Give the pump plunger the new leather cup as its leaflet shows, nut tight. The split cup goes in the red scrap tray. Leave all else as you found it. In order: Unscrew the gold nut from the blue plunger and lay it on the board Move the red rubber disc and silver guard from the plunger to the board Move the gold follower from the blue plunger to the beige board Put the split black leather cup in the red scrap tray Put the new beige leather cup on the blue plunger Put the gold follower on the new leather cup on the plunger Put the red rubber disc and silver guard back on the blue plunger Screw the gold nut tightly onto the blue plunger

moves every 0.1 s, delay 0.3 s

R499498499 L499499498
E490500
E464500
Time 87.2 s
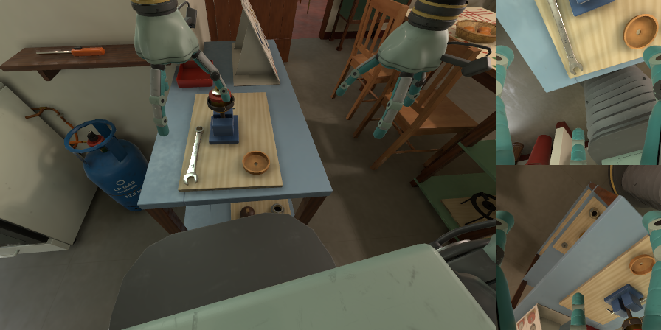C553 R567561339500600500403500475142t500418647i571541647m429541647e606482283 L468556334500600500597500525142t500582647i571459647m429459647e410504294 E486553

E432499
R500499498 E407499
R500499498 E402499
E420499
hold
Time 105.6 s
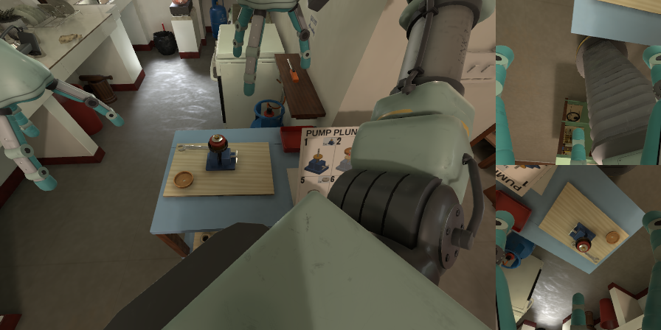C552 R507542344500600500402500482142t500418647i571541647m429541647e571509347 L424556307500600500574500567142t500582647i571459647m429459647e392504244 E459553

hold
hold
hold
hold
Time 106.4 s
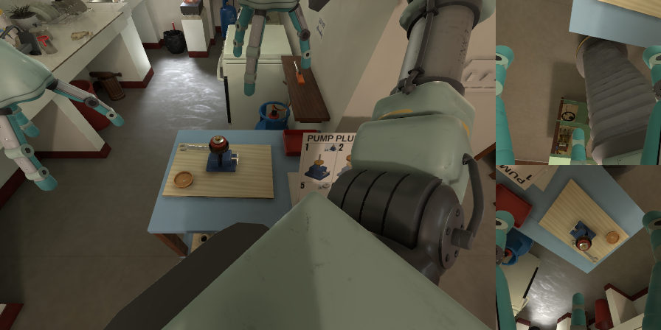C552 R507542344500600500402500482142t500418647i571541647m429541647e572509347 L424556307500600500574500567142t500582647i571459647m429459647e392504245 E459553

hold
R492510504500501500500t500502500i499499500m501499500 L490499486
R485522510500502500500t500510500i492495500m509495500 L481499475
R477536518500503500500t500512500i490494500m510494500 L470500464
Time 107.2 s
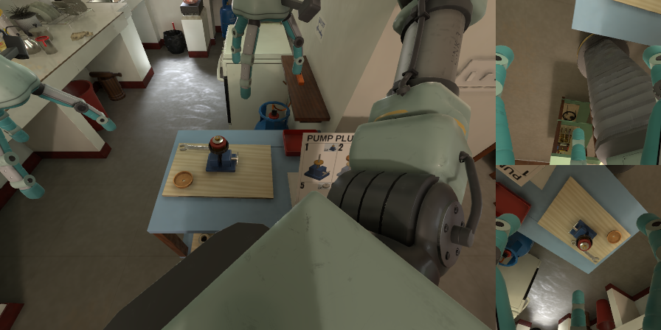C552 R504547347500600500401500484131t500427647i564536647m437536647e570511348 L420556302500600500574500567142t500582647i571459647m429459647e388504240 E459553

R467554525501505501500t500506500i490494500m510494500 L460498448
R468554525500505501500t500507500i490494500m510494500 L460498448
R468555524500505501500t500508500i490494500m510494500 L461498449
R467555524500505501500t500508500i490494498m510494498 L464499454
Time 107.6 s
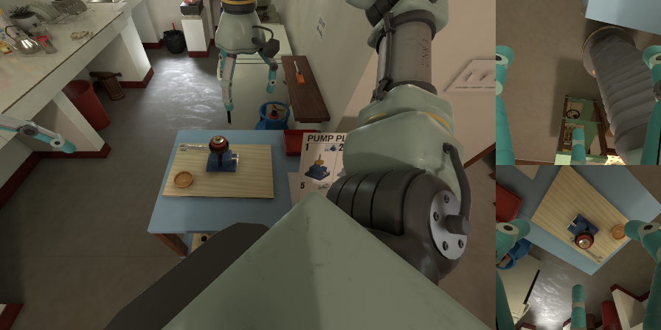C552 R494562355501600499401501488109t500435647i553531647m447531647e563518354 L409556289500600500574500567142t500582647i571459647m429459647e381505224 E459553

R467556523501505500500t500508500i490494494m510494494 L469500460
R467557523501504500500t500508500i490494491m510494491e466525510 L478500472
R469558523501504500500t500508500i488494488m512494488e465528509
R473560521501504501500t500511495i490494491m510494491e470529507
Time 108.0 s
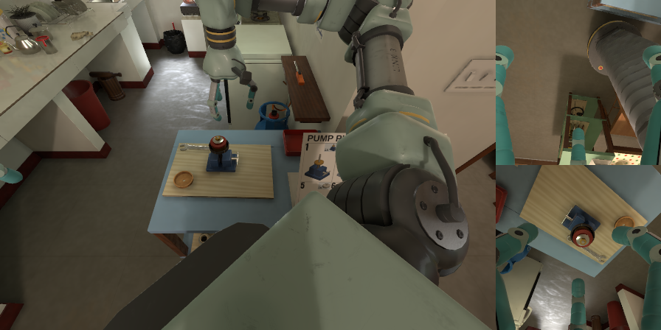C552 R486577362500600499400500493088t500443647i543525647m457525647e555526358 L399556275500600500574500567142t500582647i571459647m429459647e376507207 E459553

R479560518501505501500t500512491i490495494m510495494e474533506
R486556512t500512489i492495498m509495498
R492548507500504501500t500512490i495497499m505497499
R496532503t500510494i496497500m504498500
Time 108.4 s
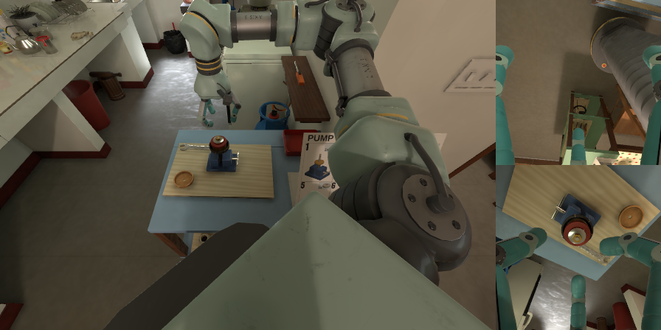C552 R475596370501600499400501498056t500455646i527516635m473516635e545534361 L392556267500600500574500567142t500582647i571459647m429459647e375508200 E459553

Rt500507497i498499500m502499500
Rt500505499
R501501499501500500500t500505500
Rt500505500
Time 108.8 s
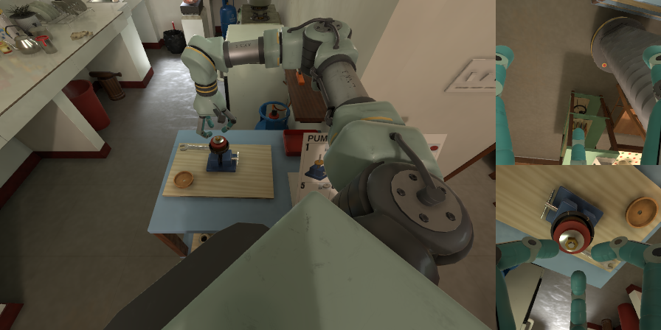C552 R471611373500600499400500501036t500469634i520512632m480512632e540543362 L392556267500600500574500567142t500582647i571459647m429459647e375508199 E459553

hold
hold
hold
L501498498
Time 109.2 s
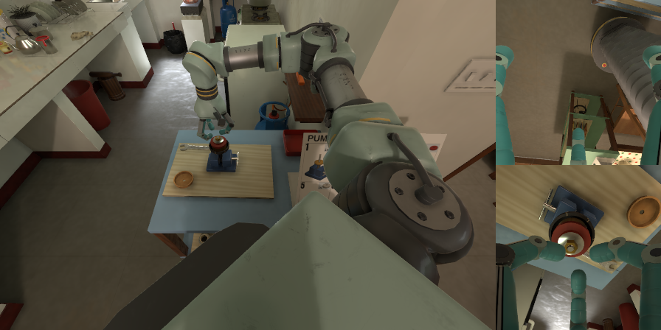C552 R471614373500600500400500502028t500477633i519511632m481511632e540544362 L392556267500600500574500567142t500582647i571459647m429459647e375508199 E459553

R501498499
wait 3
R502500500
R503502502
R504504503
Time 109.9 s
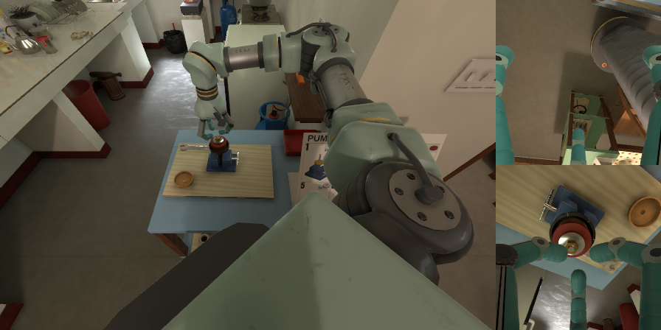C552 R471614373500600500400500502027t500479633i519511632m481511632e540544362 L392556267500600500574500567142t500582647i571459647m429459647e375508199 E459553

R504505503
R504506503
R503506503
R503506503
R503505503
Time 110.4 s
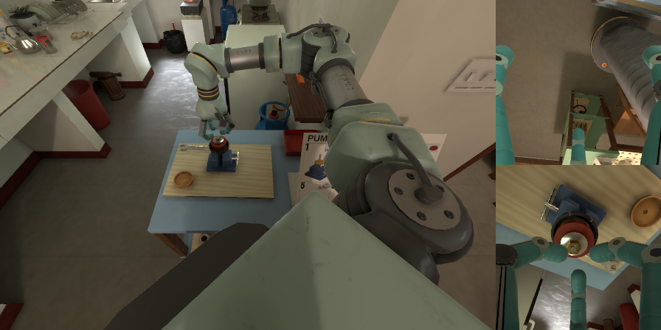C552 R471615374500600500400500502027t500479633i519511632m481511632e541545362 L392556267500600500574500567142t500582647i571459647m429459647e375508199 E459553

R503506502
R502506500
R501506499
R500506498
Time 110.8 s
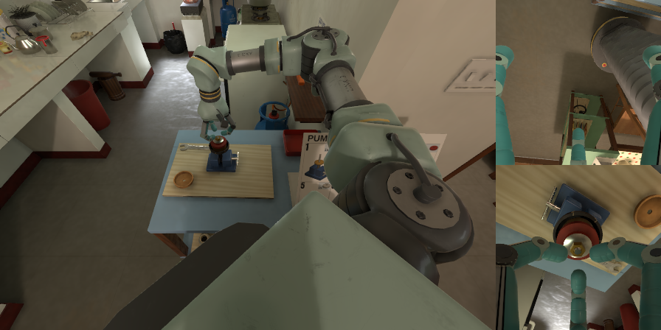C552 R472617375500600500400500502027t500479633i519511632m481511632e541546362 L392556267500600500574500567142t500582647i571459647m429459647e375508199 E459553

R500506498
R500507498
R501507499
R501507499
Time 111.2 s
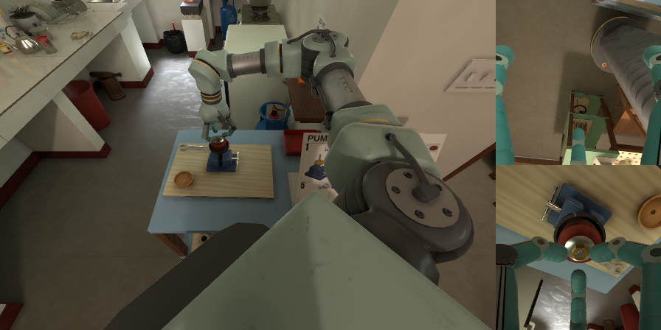C552 R473619376500600500400500502027t500479633i519511632m481511632e541547362 L392556267500600500574500567142t500582647i571459647m429459647e375508199 E459553

R501506499
R501506499
R501506499
R501507499
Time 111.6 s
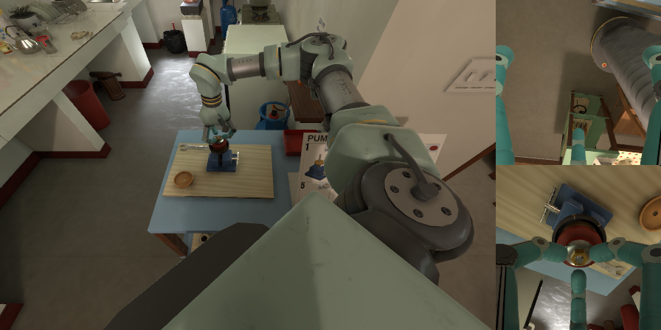C552 R473622376500600500400500502027t500479633i519511632m481511632e541549362 L392556267500600500574500567142t500582647i571459647m429459647e375508199 E459553

R501507499
R501508499
R501509499t500499500
R501499499t500502499i497498499m503498499
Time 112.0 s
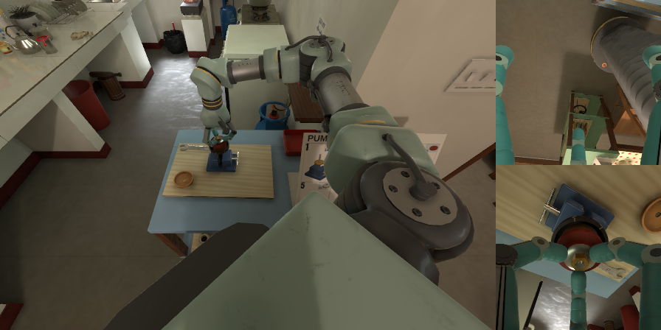C552 R473624376500600500400500502027t500479633i519511632m481511632e541550362 L392556267500600500574500567142t500582647i571459647m429459647e375508199 E459553

Rt500504498i493496497m507496497
Rt500507497i491495495m509494495
hold
Rt500504499i495497498m505497498
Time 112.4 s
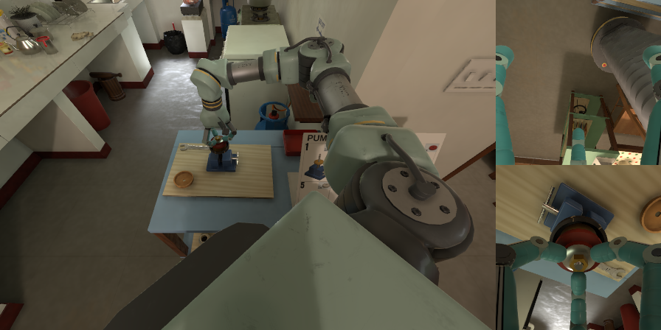C552 R472625376500600501400500502029t500478632i519511632m480512632e540550363 L392556267500600500574500567142t500582647i571459647m429459647e375508200 E459553

Rt500503500
R503497498t500500502i499499502m501500502
R502495498t500501501i498499500m502499500
R502493499t500501500i497498499m504498499
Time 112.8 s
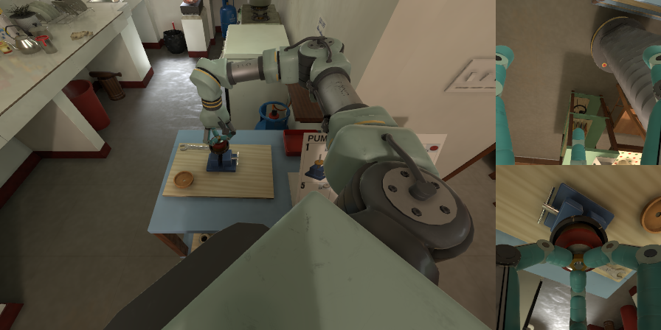C552 R472625376500600500400500502014t500484629i513507628m487507628e541550362 L392556267500600500574500567142t500582647i571459647m429459647e375508199 E459553

R501493499t500503499i496497498m505497498
R501494499500495500500t500503499
R501496499500476500500i495497497
R502497499500454500500m505497497
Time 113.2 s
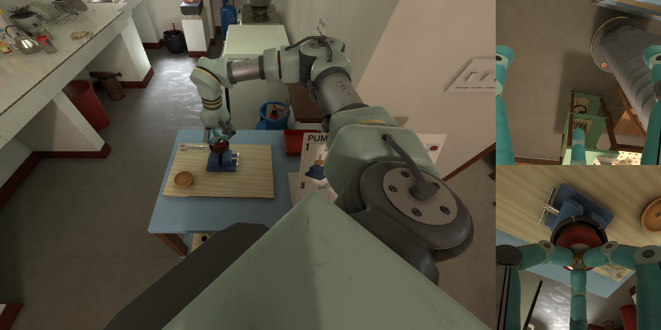C552 R473624376500600500400500502013t500485630i512508630m487508630e541550362 L392556267500600500574500567142t500582647i571459647m429459647e375508199 E459553

R501498499500436500500
R501498499500426500500
R502498499500423500500i495497497
R502499498500422500500
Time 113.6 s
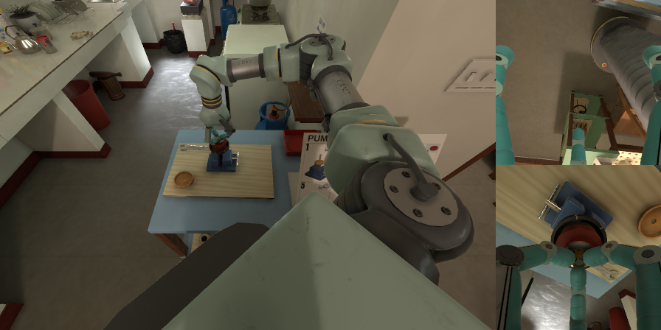C552 R473623376500600500401500485012t500487630i512508631m487507631e541549362 L392556267500600500574500567142t500582647i571459647m429459647e375508199 E459553

R502498498500422500500m506497496
R502499498500422500500
R502499499500421500500
R502499499500421500500m507498496e492490500
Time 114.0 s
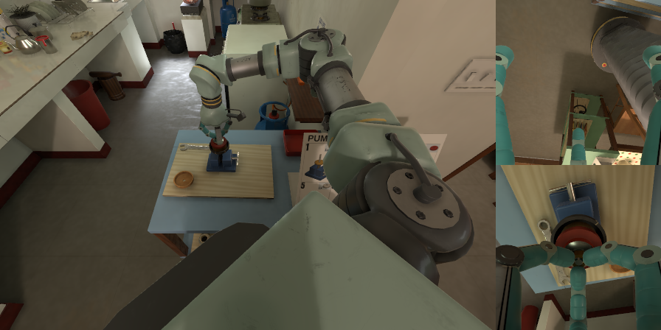C552 R473623376500600500431500428012t500487630i512507631m487507631e540546362 L392556267500600500574500567142t500582647i571459647m429459647e375508199 E459553

R502499498500421500500
R501498498500422500500
R501498498500422500500
R501498498500422500500
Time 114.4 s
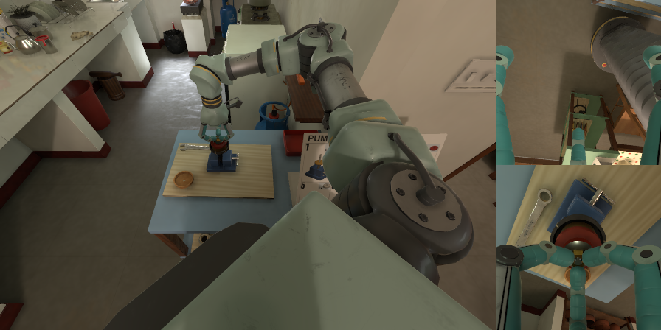C552 R473623376500600500514500401012t500486630i512507631m487507631e540543362 L392556267500600500574500567142t500582647i571459647m429459647e375508199 E459553

R502498498500421500500
R502498498500421500500
R502499498500421500500
R501499498500422500500
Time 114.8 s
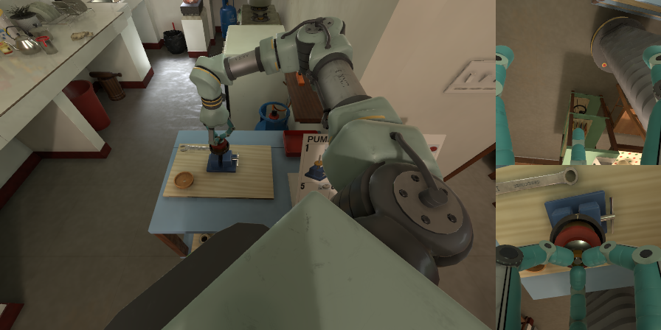C552 R473623376500600500581500441012t500485631i512506631m488507631e538541362 L392557267500600500574500567142t500582647i571459647m429459647e375509199 E459553

R501499498500422500500
R502499499500422500500
R502499498500421500500
R502499498500421500500
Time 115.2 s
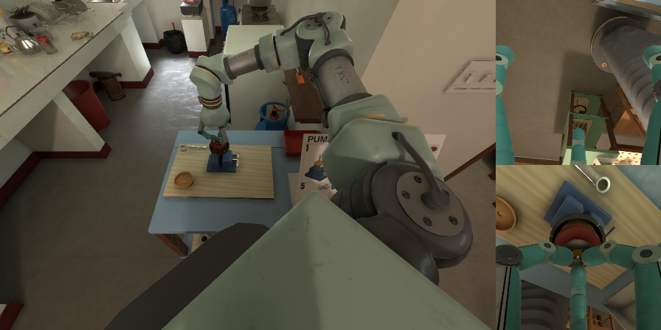C552 R473623376500600500598500518012t500485631i512506631m488507631e538539362 L392557267500600500574500567142t500582647i571459647m429459647e375509199 E459553

R501499498500421500500
R502499498500422500500
R501499499500422500500
R502499499500427500500i494498497m504497497e491495499
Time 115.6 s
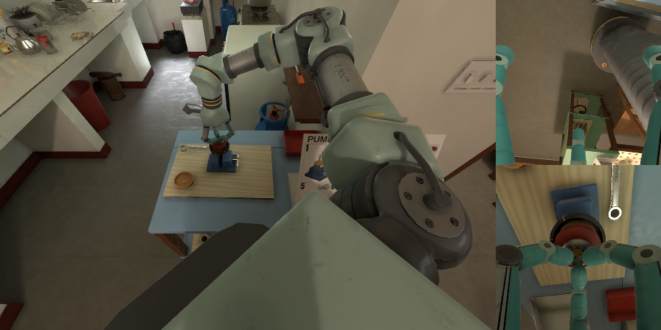C552 R473623376500600500555500583012t500485631i512506631m489507631e537537362 L392557267500600500574500567142t500582647i571459647m429459647e375509199 E459553

R502499499500446500500
R502499499500468500500
hold
Ri494498496
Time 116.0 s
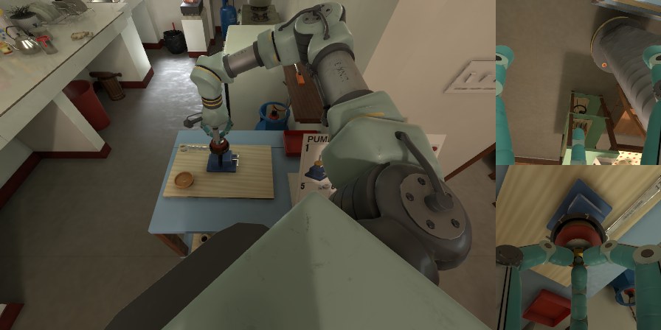C552 R473623376500600500479500598012t500486631i513507631m489507631e537536361 L392557267500600500574500567142t500582647i571459647m429459647e375509199 E459553

Rm503496497
hold
Rt500502499i495499497m502497498
Rt500501500i499500500m501499500
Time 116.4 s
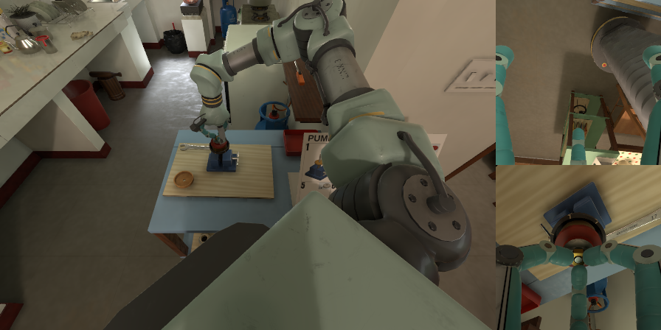C552 R473622376500600500453500588012t500486631i513507631m489507631e536534361 L392556267500600500574500567142t500582647i571459647m429459647e376508199 E459553

Rt500499500i501500500m499501500
Rt500497500i502501500m498501500
Rt500495500i503502500m496502500
Ri503502500m496502500
Ri503502500
R500499499t500498501m497502501
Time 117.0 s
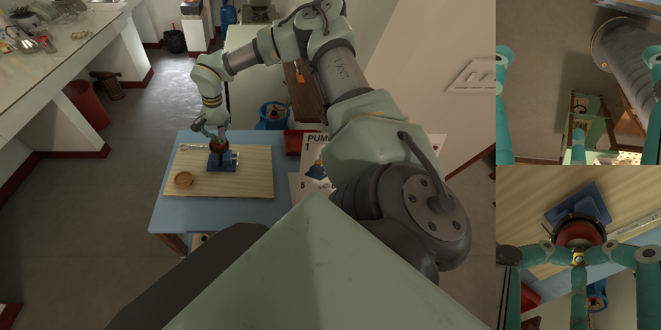C552 R473622376500600500453500588015t500484631i514508631m488508631e536534361 L392556267500600500574500567142t500582647i571459647m429459647e375508199 E459553

R500499498500505500500i502501501
R500499498500524500500m498501501
R500499498500546500500m498500501
R501499499500564500500
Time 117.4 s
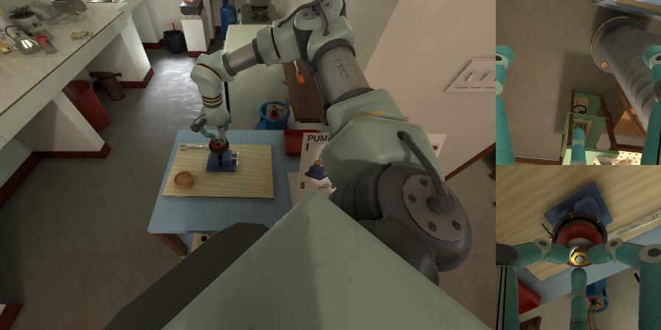C552 R473622376500600500453500588022t500480632i517510631m484510631e536534361 L392556267500600500574500567142t500582647i571459647m429459647e375508199 E459553

R501499499500573500500
R501498499500577500500t500499500
R501498499500578500500
R501498498500579500500
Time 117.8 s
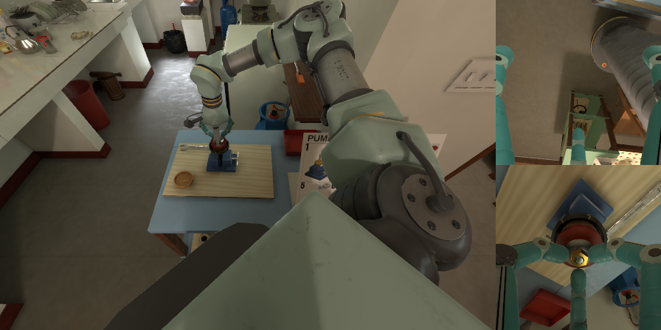C552 R473622376500600500495500600025t500480632i518510632m482510632e536535361 L392556267500600500574500567142t500582647i571459647m429459647e375508199 E459553

R501499498500579500500
R501498498500579500500e497506501
R500498498500578500500
R500498499500578500500
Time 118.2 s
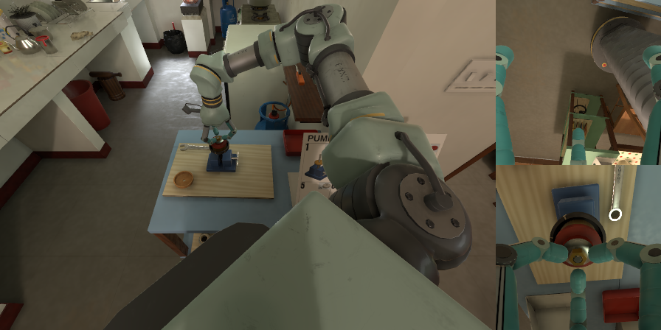C552 R473622376500600500560500580025t500479632i518510632m482510632e537537362 L392556267500600500574500567142t500582647i571459647m429459647e375508199 E459553

R500499499500578500500
R501499499500579499500
R501499499500579500500
R501498499500579500500
